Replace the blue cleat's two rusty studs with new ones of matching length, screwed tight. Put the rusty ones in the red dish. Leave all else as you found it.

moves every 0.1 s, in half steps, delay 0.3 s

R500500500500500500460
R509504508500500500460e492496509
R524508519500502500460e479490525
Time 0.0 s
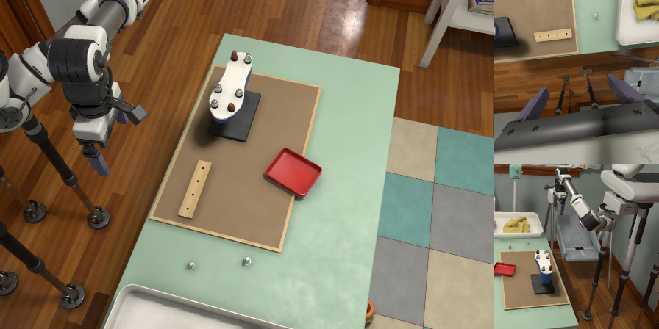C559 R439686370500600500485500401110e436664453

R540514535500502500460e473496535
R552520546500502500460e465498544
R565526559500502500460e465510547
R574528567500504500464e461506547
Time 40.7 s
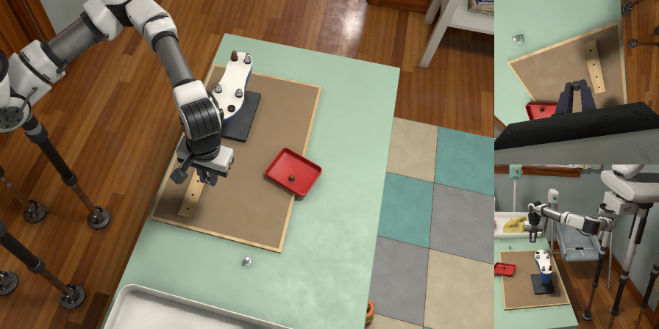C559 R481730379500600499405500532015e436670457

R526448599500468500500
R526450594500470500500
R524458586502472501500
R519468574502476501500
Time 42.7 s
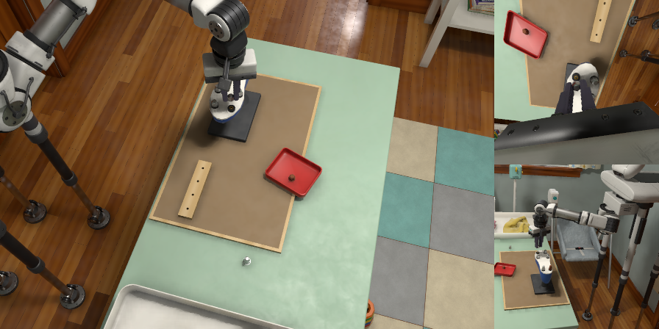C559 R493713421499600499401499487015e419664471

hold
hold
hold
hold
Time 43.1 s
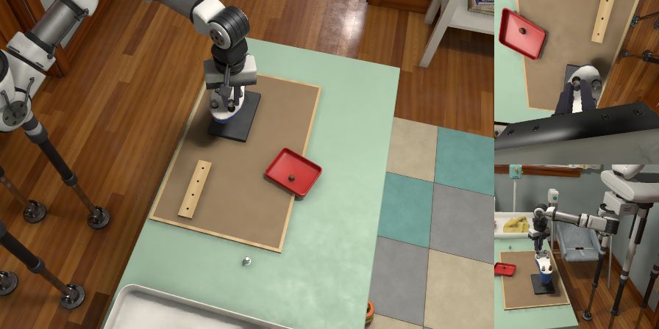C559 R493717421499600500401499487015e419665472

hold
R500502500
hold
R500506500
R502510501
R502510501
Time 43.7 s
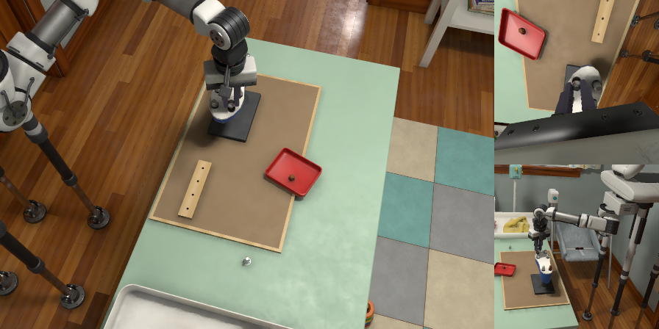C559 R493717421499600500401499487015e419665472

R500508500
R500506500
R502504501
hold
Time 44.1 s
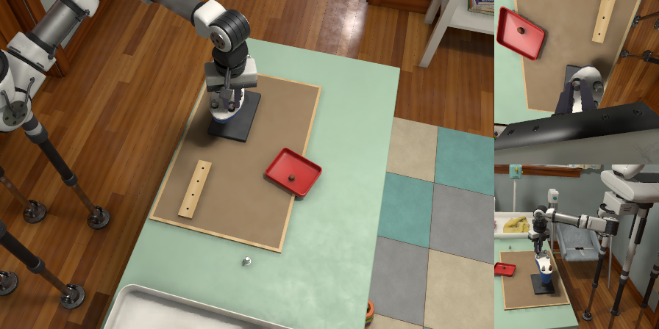C559 R493719421499600499401499487015e419666472

hold
R502504501501536498500
R502504501501574498500
R502504501500602500500
R502504501500612500500e509534508
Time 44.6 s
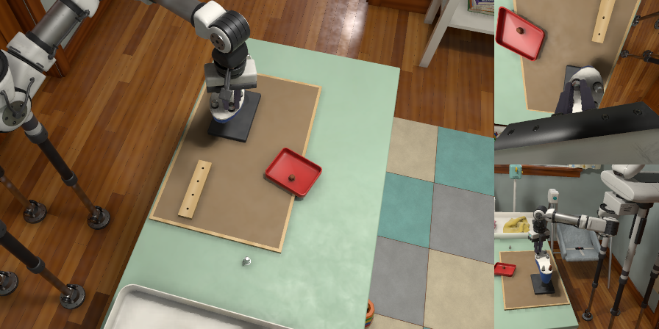C559 R493720421499600499401499487015e419666472

R502506501500620500500
R502506501498622499500
R502506501498620499500
R502506501500620500500
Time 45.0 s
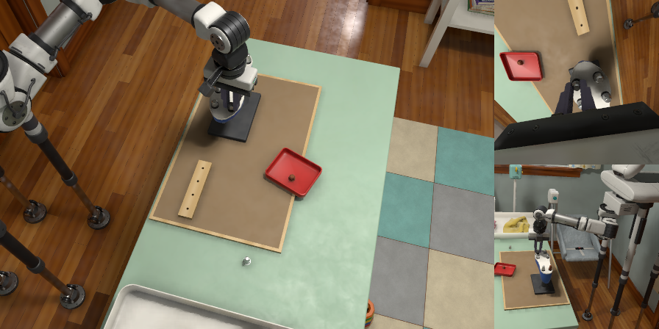C559 R493720421499600500411499546015e421671473

R502506501500622500500
R502506501500622500500
R502506501500620500500e500500500
R502506501500620500500
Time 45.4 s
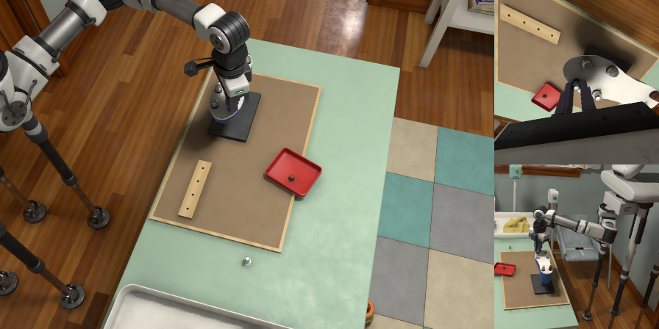C559 R493720421499600500474499597015e422676474

R502506501500622500500
R501506503500622500500e500514504
R502506501500622500500e497494501
R502506504500620500500
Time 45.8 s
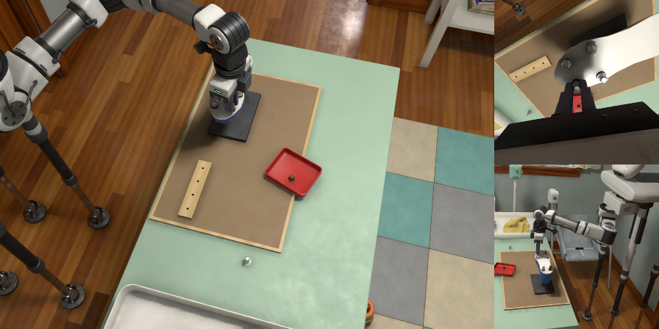C559 R493720421500600501554499584015e423677474

R502506504500620500500
R502506504500620500500e499502502
R502506504500622500500e496488500
R503506502500622500500
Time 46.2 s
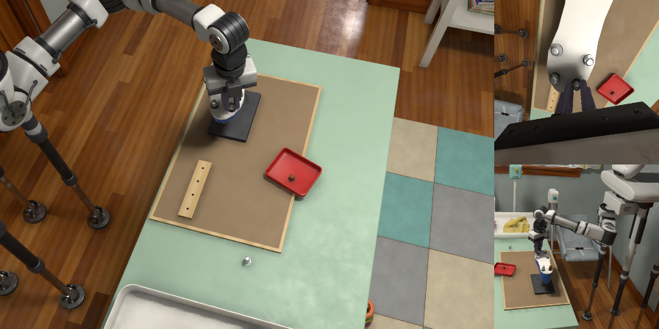C559 R493720421501600500599499516015e423678475

R503504502502620501500
R503504502500620500500e501496498
R503502502501622498500
R503500502501620498500e500498500
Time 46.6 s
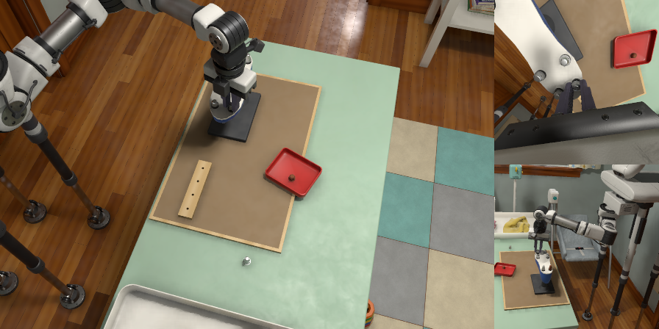C559 R493720421501600500578499437015e422678475

R503498502501610498500
R503496502500594500500
R504496500501560498500
R504496500501526498500
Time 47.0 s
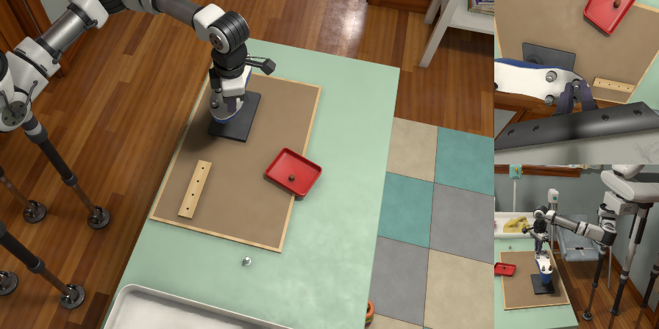C559 R493720421500600499506499400015e423679475

hold
hold
R503498502499502497515
R503500502499498497508
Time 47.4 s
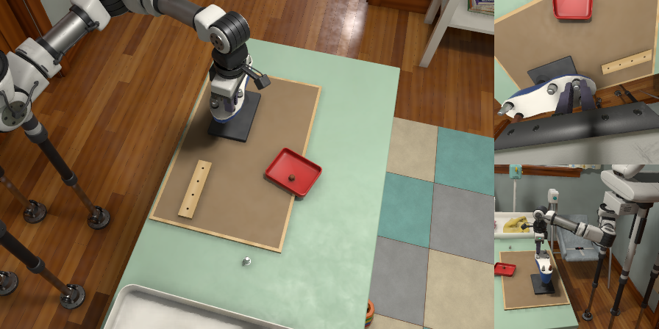C559 R493720421499600500462499407015e423680475

R503500502501468498500
R502500501501430498500
R500500500500400500500
R500500500500388500500
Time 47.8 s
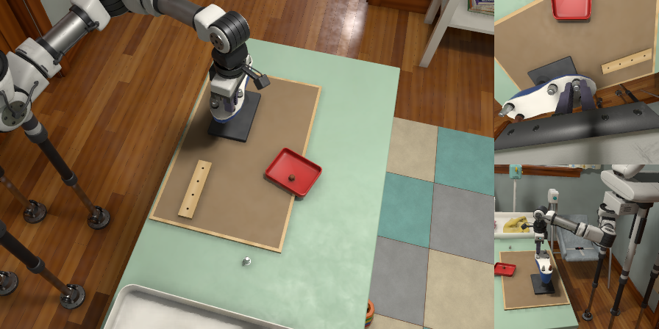C559 R494720421500600499462499407017e423680475

R500500500500382500500
R500500500500380500500
R500498500500380500500
R500498500500380500500
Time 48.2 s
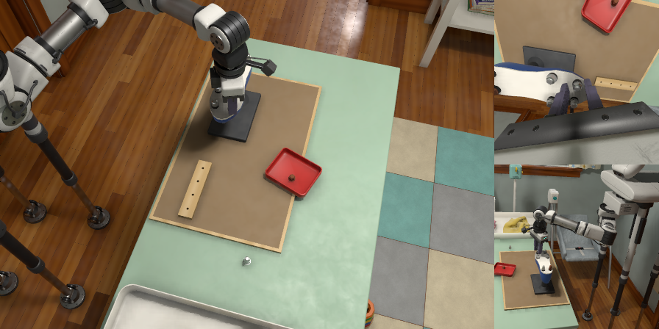C559 R494720421500600500521500402030e422677475

R500500500500380500500
R500500500498380499500
R500500500500380500500
R500500500500380500500e497490498
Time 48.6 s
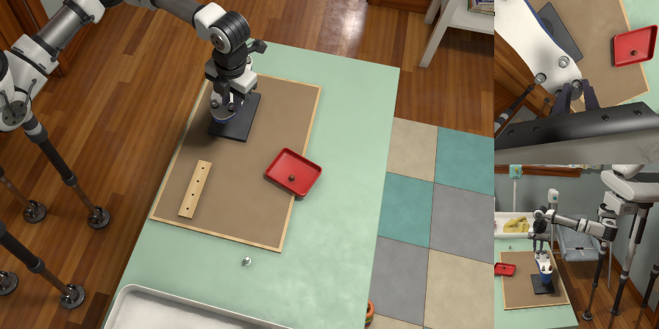C559 R494720421500600501587500450023e421672474

R501500498500380500500
R500502500500380500500e497490498
R500500500500380500500e500502500
R500500500500380500500
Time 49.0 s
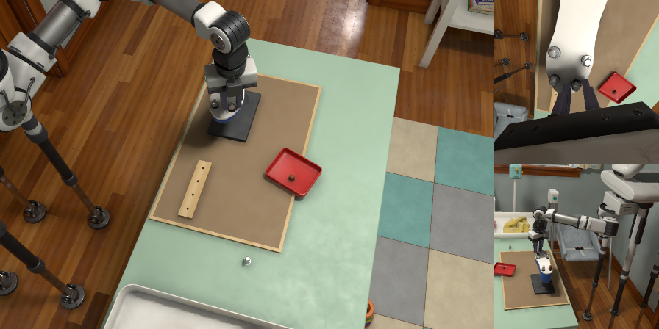C559 R493720421500600501595500531023e420668473

R500500500500380500500e501508503
R500498500500380500500e501506503
R500500500500380500500
R500500500500380500500e502502501
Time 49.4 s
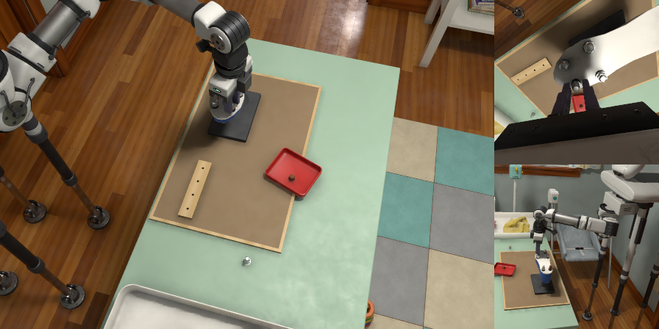C559 R493720421500600500541500591023e420667473

R499498502502380501500e502504501
R500500500500380500500
R500500500500380500500e500500500
R498498499500382500500
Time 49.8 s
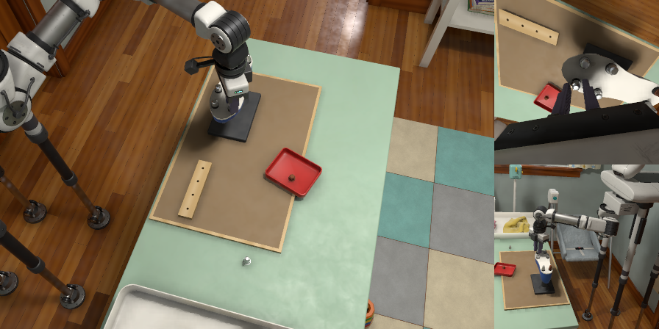C559 R493720421499600500460500592023e420667473

R500500500500390500500e500500500
R500502500502406501477e504510500
R501500498500440500500
R501500498500472500500
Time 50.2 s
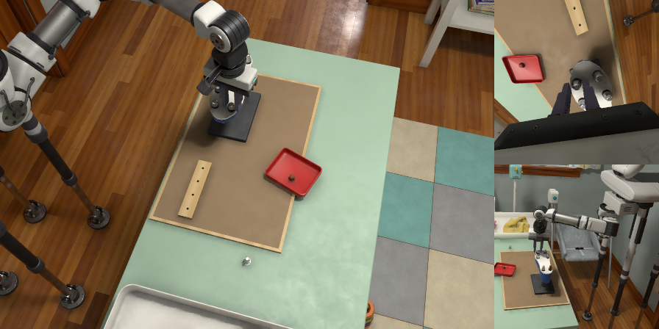C559 R493719421500600499405500532023e420667473

hold
hold
hold
hold
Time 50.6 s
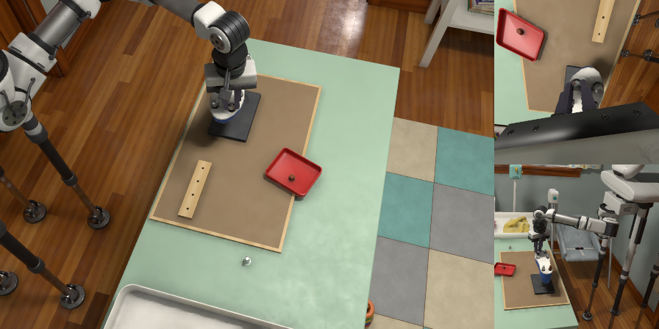C559 R493720421499600500401499487015e420668473

hold
R502500501500514500500
R502500501500534500500
R502500501500570500500
R502500501500600500500
R502500501500616500500
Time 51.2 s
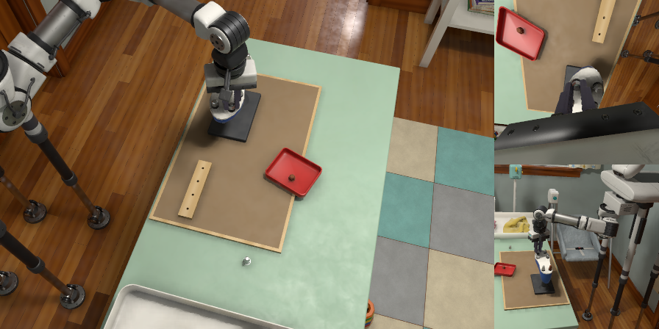C559 R493720421499600500401499489015e420668473

R503500499498620499500
R503500499500622500500e509534505
R503500499500622500500
R502500501498622499500
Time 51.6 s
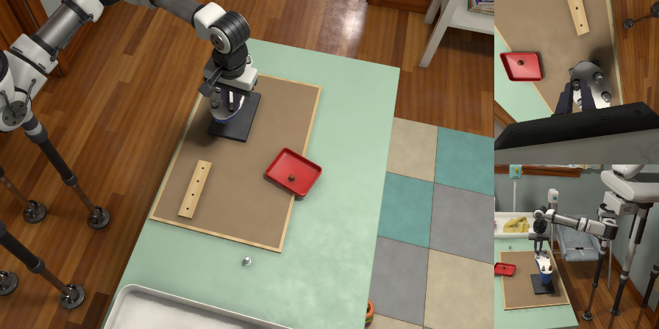C559 R493720421499600500411499546015e421672474

R500500500498622499500
R500500500500622500500e497494501
R500500500500622500500
R500500500500620500500
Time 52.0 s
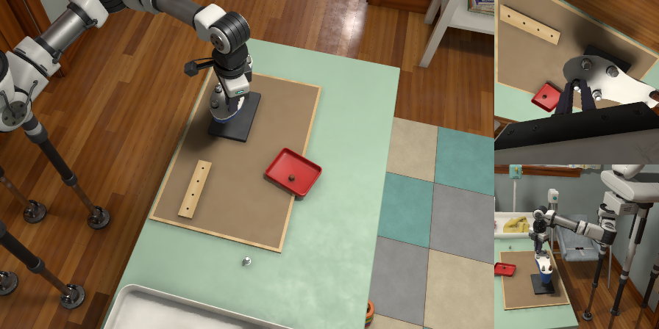C559 R493720421499600500475499597015e423678474

R500500500500620500500e499504502
R500500500500620500500e496488500
R500500500500620500500
R500500500499620502500
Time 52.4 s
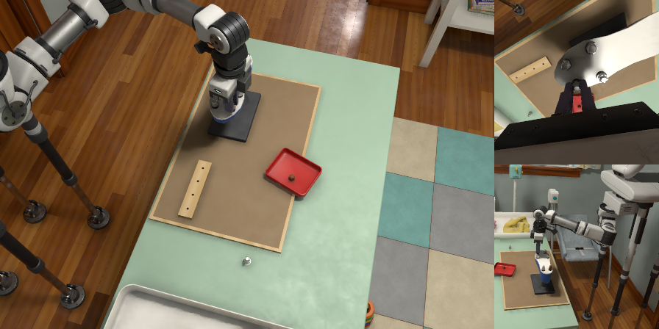C559 R493720421500600501555499583015e423679475

R500500500499620502500e497496501
R502500501500620500500
R502500501500620500500
R502500501500620500500e502508501
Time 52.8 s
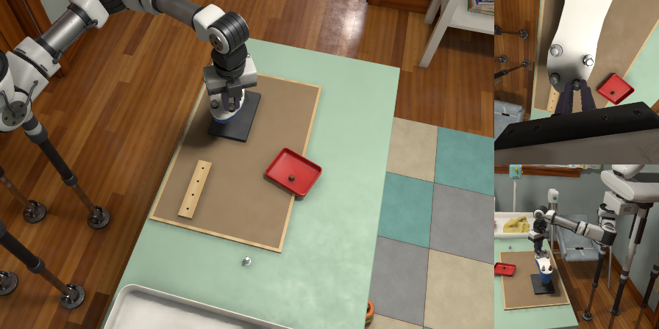C559 R493720421500600501599500515015e423679475

R502500501500620500500e496488500
R502500501500618500500
R502500501500618500500
R502500501500620500500
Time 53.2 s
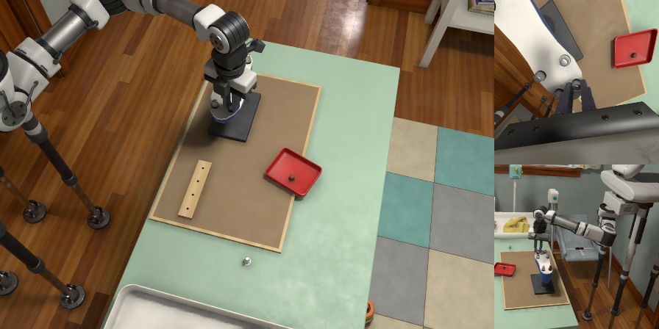C559 R493720421500600500577500437015e423679475

R502500501500616500500
R502500501500588500500
R502500501500554500514
R502500501499528497508
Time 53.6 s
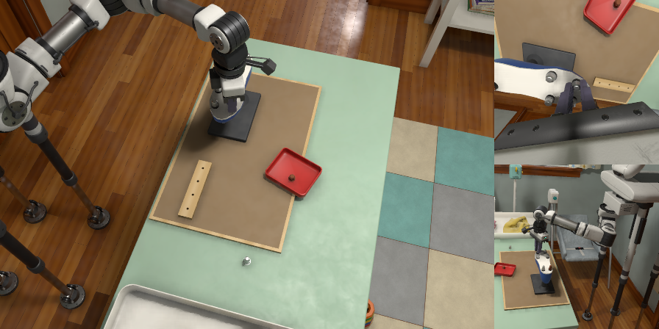C559 R494720421500600500506500400015e423680475

R502500501499508497500
R500500500500468500500
R500500500500430500500
R500500500500400500500
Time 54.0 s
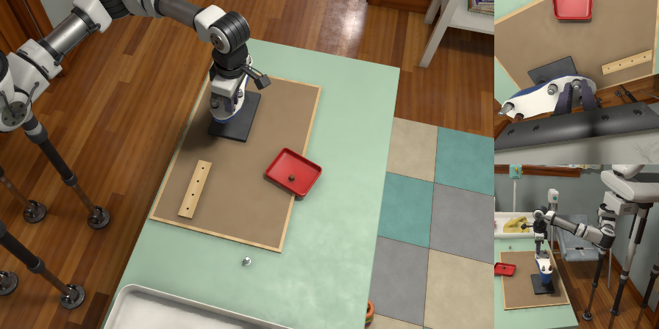C559 R494720421500600500461500408025e424682475

R500500500500386500500
R500500500500382500500
R500500500500380500500e492470498
R500498500500380500500
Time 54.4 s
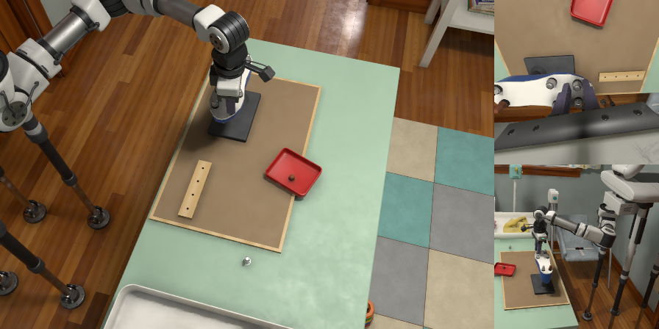C559 R494720421501600500500500400023e423681475

R499500502500380500500
R500500500498380499500
R499500502498380499500
R500500500500380500500
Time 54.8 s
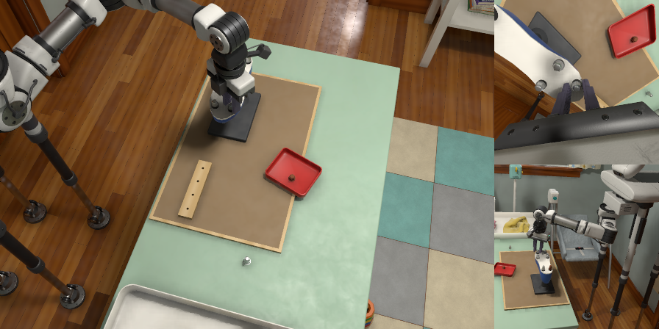C559 R494720421501600501574500433023e422675474

R500500500500380500500
R501500498500380500500
R500500500500380500500e498496499
R500500500500380500500
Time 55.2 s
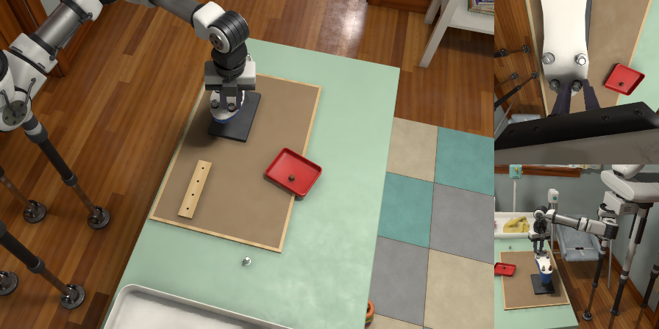C559 R493720422500600501600499510023e420670474

R500500500498380499500e499504502
R500498500500380500500e499502502
R498500499500380500500e498504503
R500500500500380500500e501506503
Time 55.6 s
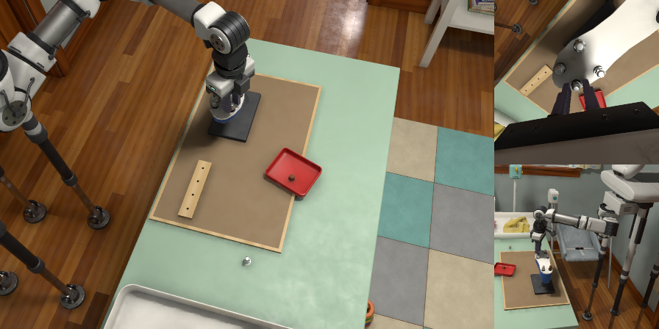C559 R493720421500600501560500580023e420667473

R498502499500380500500
R500500500500380500500e500500500
R500500500500380500500e502504501
R500500500500380500500
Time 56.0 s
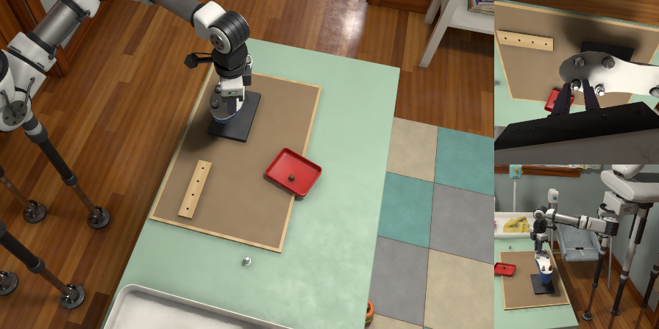C559 R493720421500600500481500598023e420668473

R500500500500382500500e502504501
R500500500500392500500e502506501
R501502498500406500477
R500500500500438500500
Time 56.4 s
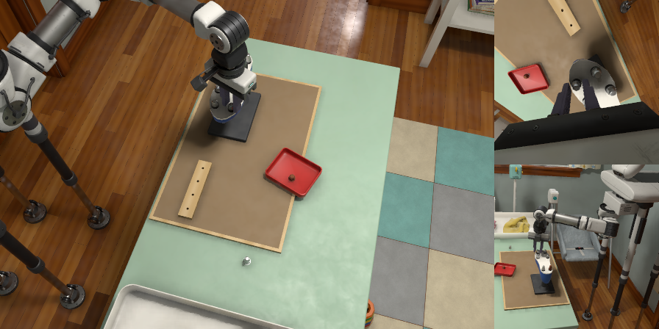C559 R493720421500600500414500552023e419667473

R498498499500472500500
hold
hold
hold
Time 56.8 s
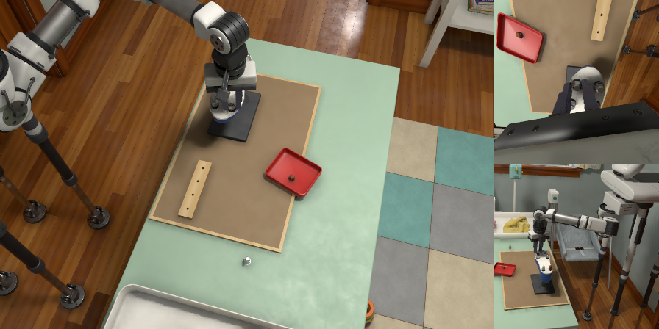C559 R493720421500600500400500490017e419667473

R500500500500500500500
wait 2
R500498500500536500500
R500498500500572500500
R500498500500600500500
R501498498500612500500
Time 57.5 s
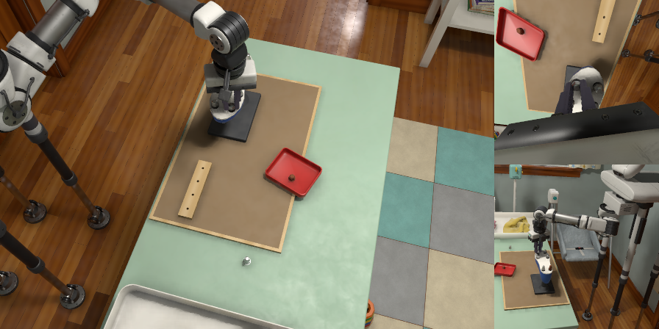C559 R493720421500600500401500487015e419666473

R501498498500618500500
R501498498500620500500
R501498498500620500500e509532505
R500498500500620500500
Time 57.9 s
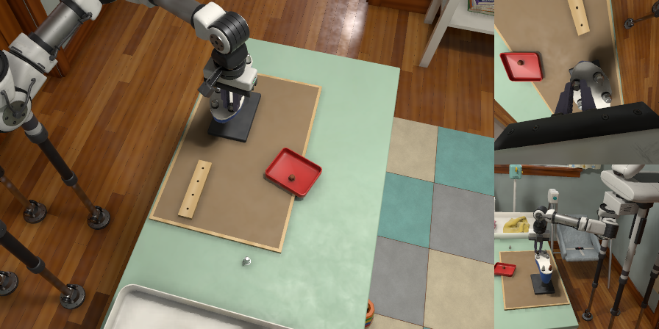C559 R493720421499600500412500547015e420670474

R500498500500620500500
R501498498500620500500
R501498498500620500500e501498498
R500498500500620500500
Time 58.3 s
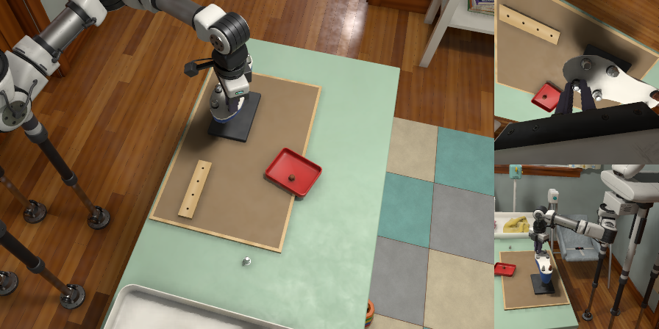C559 R493720421499600501475499597015e422676474

R500498500500620500500
R500500500499620502500e502506501
R500498500499620502500e496486500
R500498500500620500500
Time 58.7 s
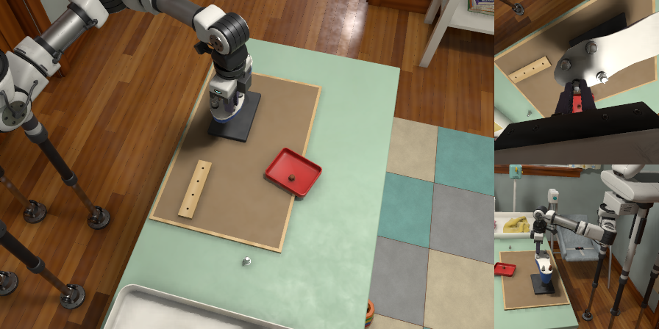C559 R493720421500600501555499583015e423678474

R500500500500620500500
R500500500500620500500e500500500
R500500500500620500500e496488500
R500500500500620500500
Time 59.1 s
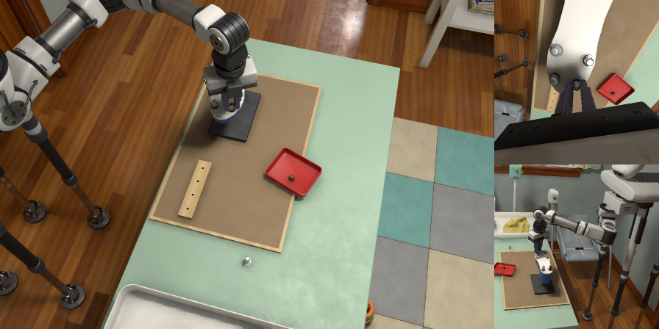C559 R493720421500600501599500515015e423678475

R500500500500620500500
R500500500500620500500e497496501
R500500500500620500500
R500500500500618500500e500500500
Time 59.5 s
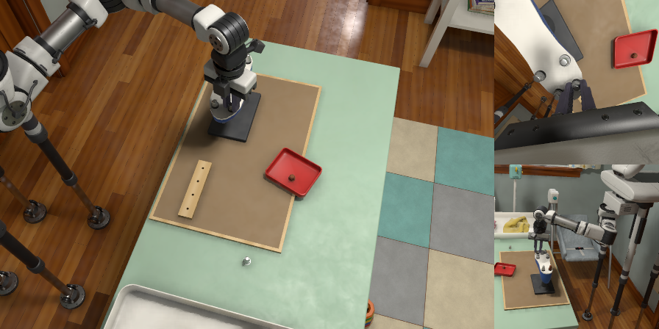C559 R493720421501600500578500437015e422678475

R500500500500610500500
R500500500500594500514
R500500500500560500508
R500500500500522500500
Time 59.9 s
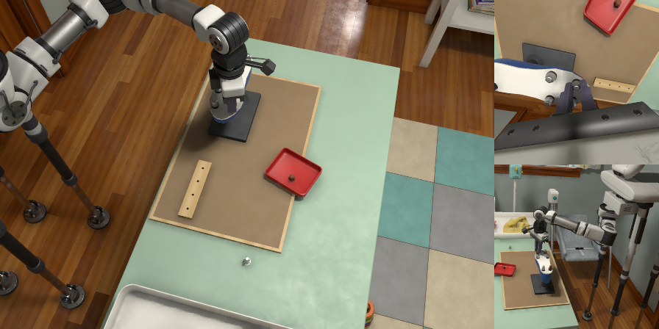C559 R493720421500600500506500400015e423679475

R500500500500472500500
R500500500500430500500
R500500500500400500500
R500500500500386500500
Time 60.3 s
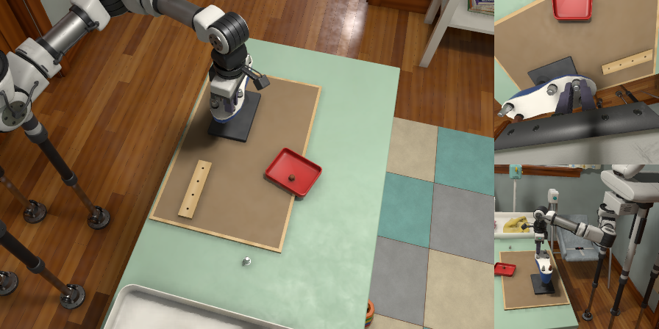C559 R493720421500600500462500407017e423681475

R500500500500380500500
R500500500500380500500
R500498500500380500500
R500498500498380499500
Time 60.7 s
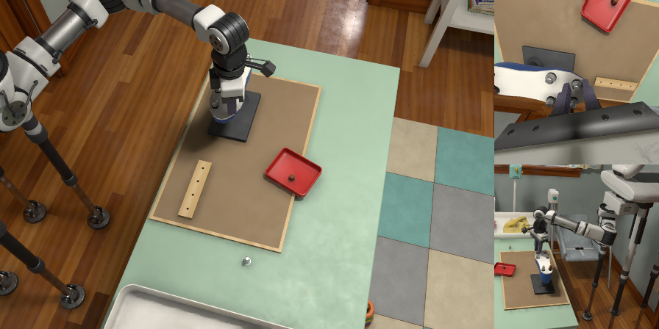C559 R494720421501600500522500402023e422677475

R500500500500380500500
R500500500500380500500
R500500500500380500500
R500498500500380500500e497488498
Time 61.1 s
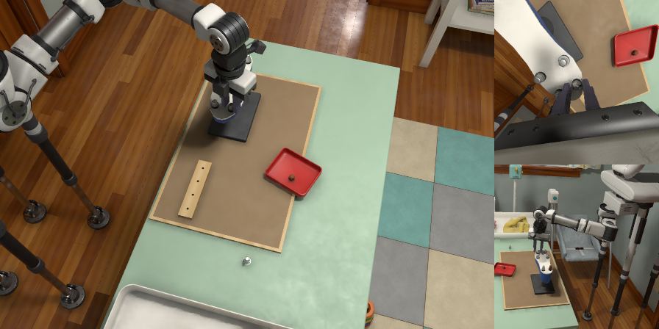C559 R493720421501600500587500451023e421672474

R500498500500380500500
R501500498500380500500e498496499
R500500500501380498500e499504502
R498500499500380500500
